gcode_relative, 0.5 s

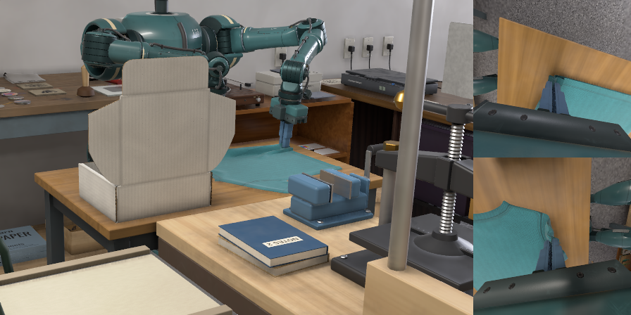R 434 -112 59, -10 0 -99, -99 2 10, 4. L 477 127 30, -10 0 -99, 99 -2 -10, 3. Base. Camera 1995 -1300 561, -74 61 -27, 63 78 4

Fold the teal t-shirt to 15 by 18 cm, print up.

T1 G91 G1 X43.0 Y-0.4 Z13.5 A0.1 B4.0 C0.0 S2.7
T2 G91 G1 X12.1 Y0.1 Z6.6 A-0.1 B4.3 C0.0 S0.4
